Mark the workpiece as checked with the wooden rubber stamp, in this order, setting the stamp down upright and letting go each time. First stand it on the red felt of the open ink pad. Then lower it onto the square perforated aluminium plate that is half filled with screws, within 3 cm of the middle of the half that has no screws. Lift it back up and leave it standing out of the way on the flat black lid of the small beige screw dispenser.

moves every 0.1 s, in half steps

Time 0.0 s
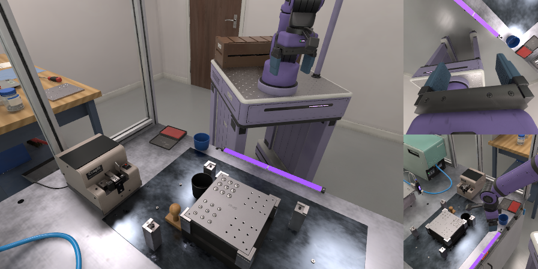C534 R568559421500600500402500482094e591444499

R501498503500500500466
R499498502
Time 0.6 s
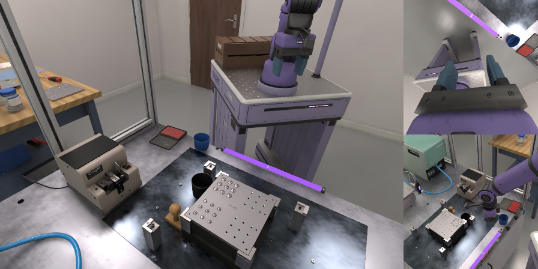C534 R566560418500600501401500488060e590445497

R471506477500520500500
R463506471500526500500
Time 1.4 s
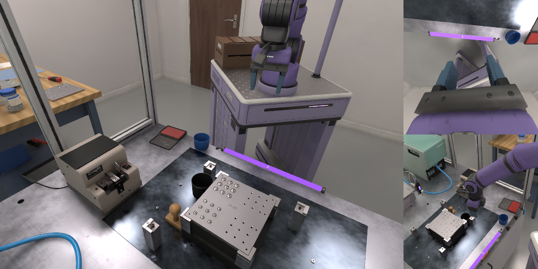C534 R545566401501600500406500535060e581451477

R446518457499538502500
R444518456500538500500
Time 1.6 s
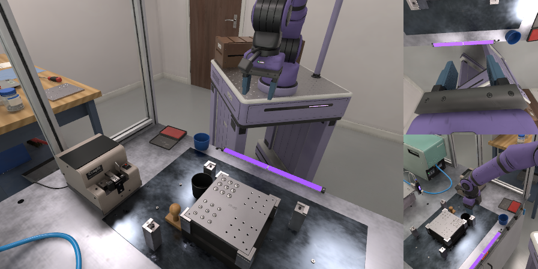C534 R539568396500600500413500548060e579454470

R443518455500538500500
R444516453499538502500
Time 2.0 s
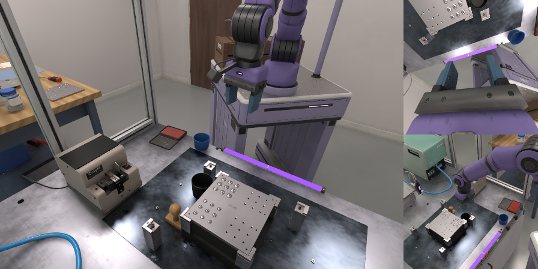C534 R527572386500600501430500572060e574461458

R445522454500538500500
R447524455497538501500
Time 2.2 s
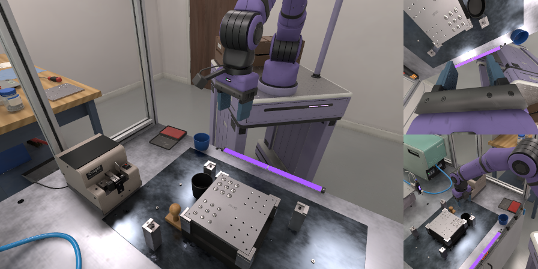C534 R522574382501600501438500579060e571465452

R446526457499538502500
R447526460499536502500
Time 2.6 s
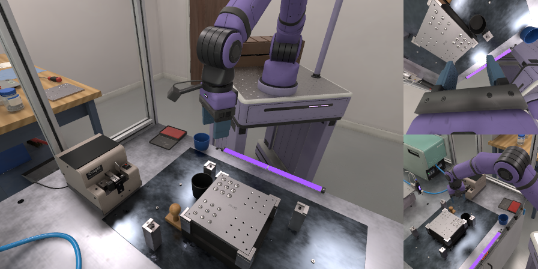C534 R509581370500600501467499594060e566475441

R451528457498538499500
R449530461500538500500
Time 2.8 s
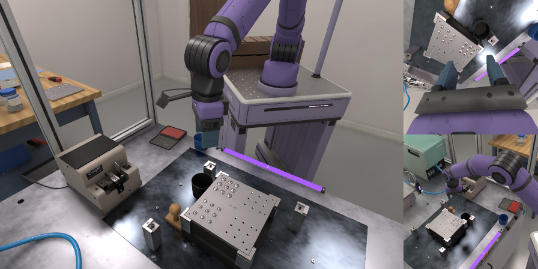C534 R503585365501600501481500598060e563481435

R450534462499538502500
R454540463499538502500
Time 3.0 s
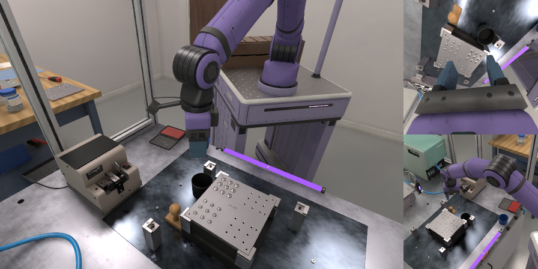C534 R498589361500600500495500600060e560488431

R457542463499538502500
R457546465500538500500
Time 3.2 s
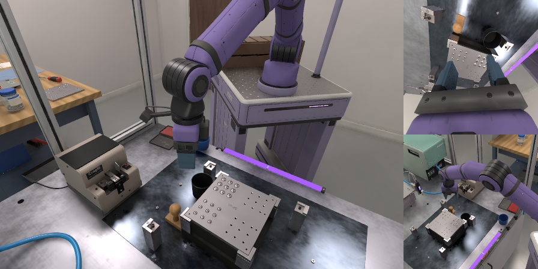C534 R493594357500600501510499600060e557495426

R462550470498536499500
R466556475499536502500
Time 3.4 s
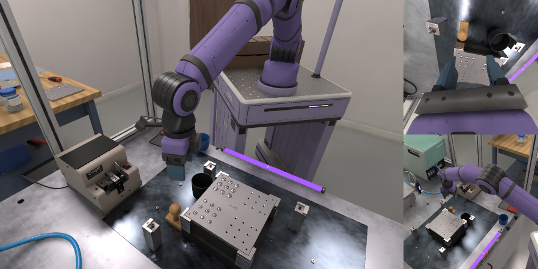C534 R489599354501600501520499598060e554503422

R473556478499534502500
R482556483499530502500
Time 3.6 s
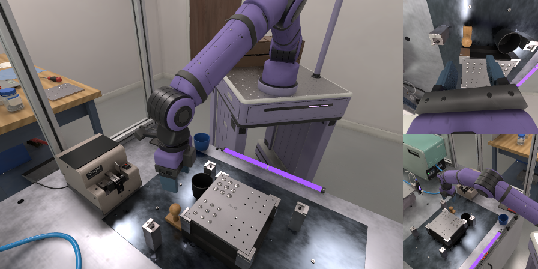C534 R486605351500600501533499594060e552511419

R489548492497528501500
R496544495498524499500
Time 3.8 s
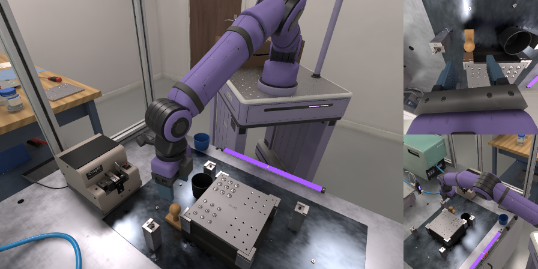C534 R484612350500600500545500589060e551516417

R496538498500520500500
R498528499499516502500
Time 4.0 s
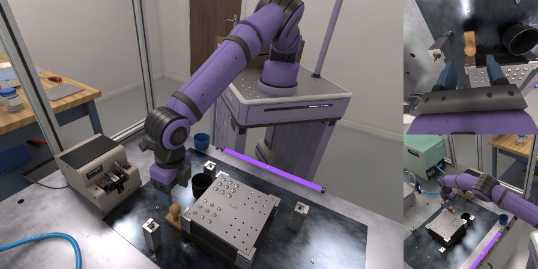C534 R484617350500600500551499586060e550519416

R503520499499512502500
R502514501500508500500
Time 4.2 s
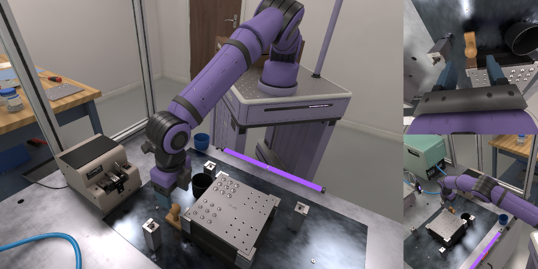C534 R484619349500600500555500584060e550521415

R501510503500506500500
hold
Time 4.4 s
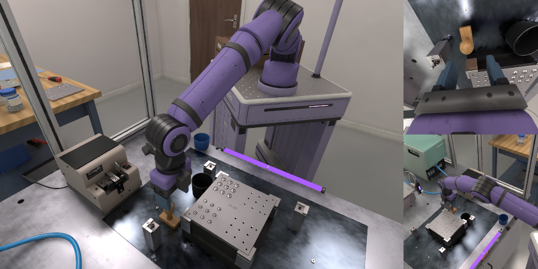C534 R484620349500600500556500583060e550522415

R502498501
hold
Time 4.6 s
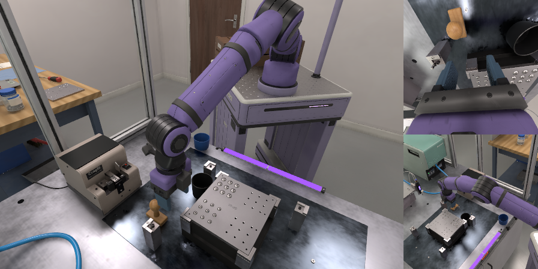C534 R484620349500600500556500583060e550522415

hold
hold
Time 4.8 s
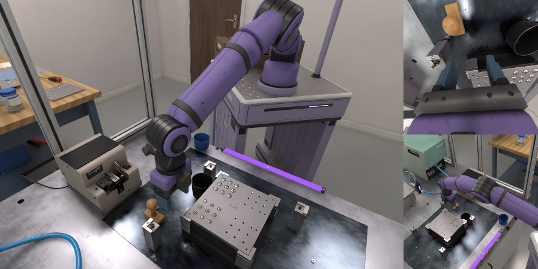C534 R484620349500600500556500583060e550522415

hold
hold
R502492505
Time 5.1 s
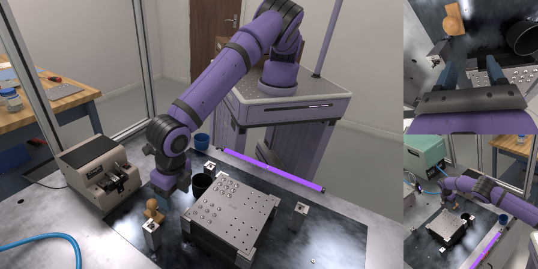C534 R484620349500600500556500583060e550522415

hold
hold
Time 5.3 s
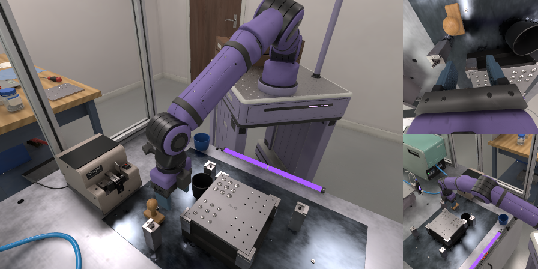C534 R484620350500600500556500583060e550522415

hold
R498496504
R490496506
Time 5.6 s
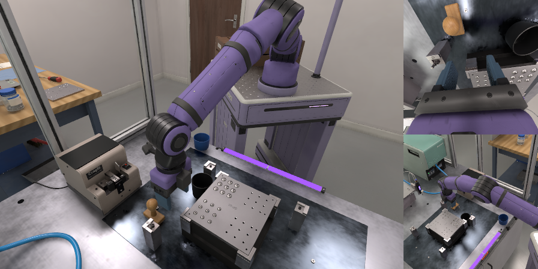C534 R484620350500600500556500583060e550522415

R479496509
R472496510
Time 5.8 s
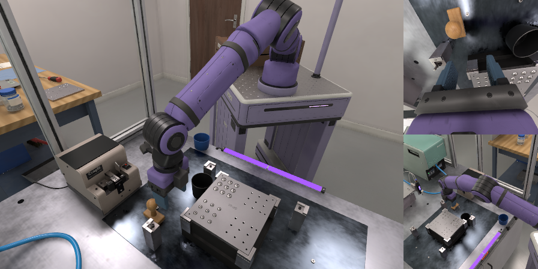C534 R481620350500600500556500583060e548522415

R464498512
R461502513
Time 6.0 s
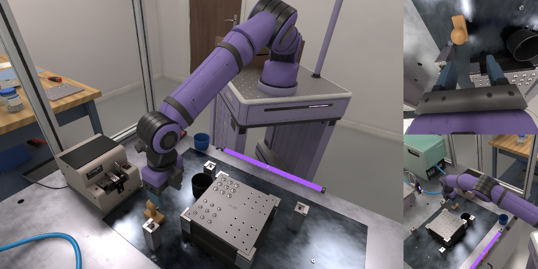C534 R479619351500600500556500583060e546524416

R462508516
R462514516
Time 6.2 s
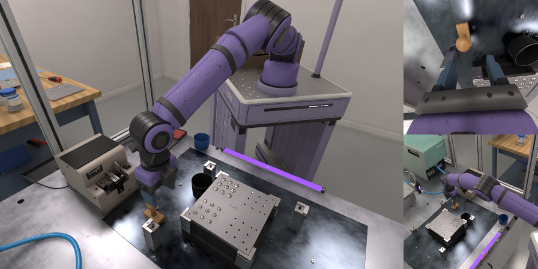C534 R473621353500600500556500583060e543526417

R470524513
R482534508
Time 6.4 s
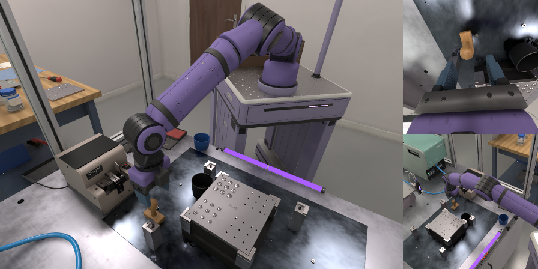C534 R470623354500600500556500583060e540529417

R491538504
R498536504
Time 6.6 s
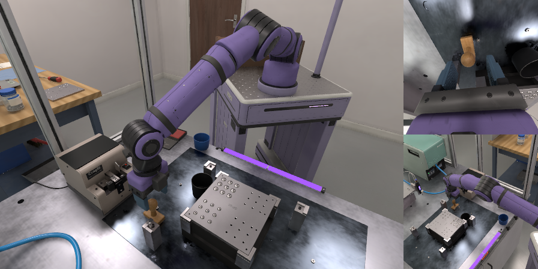C534 R468628354500600500556500583060e538533417

R501534503
R500526500
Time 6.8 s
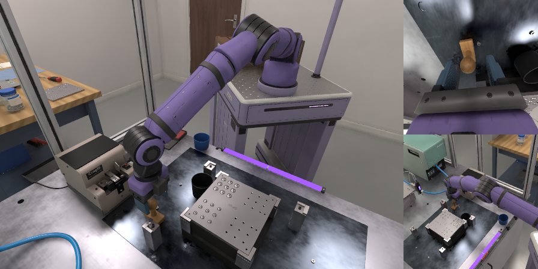C534 R468632354500600500556500583060e538535417

R500518500
R501508503
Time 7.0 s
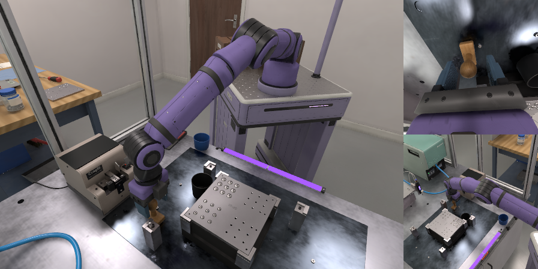C534 R468635354500600500556500583060e537537417

R501502503
hold
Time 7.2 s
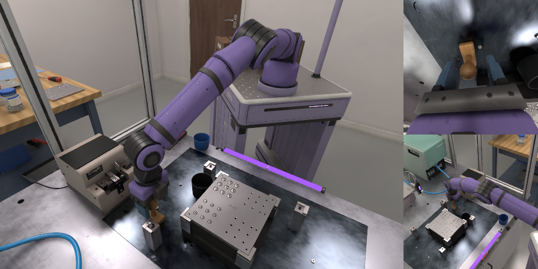C534 R468635354500600500556500583060e537538417

hold
hold
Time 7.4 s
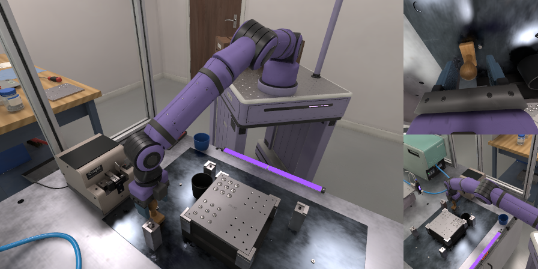C534 R468635354500600500556500583060e537538417

R500500500500502500492
R496506498
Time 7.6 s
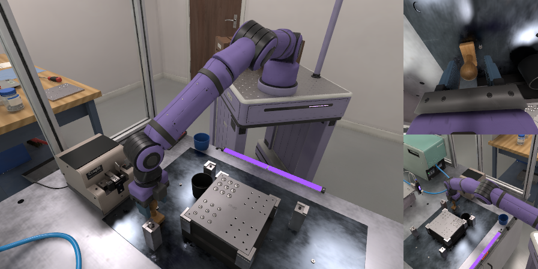C534 R468635354500600500557500582052e537538417

R498504499500500500492
hold
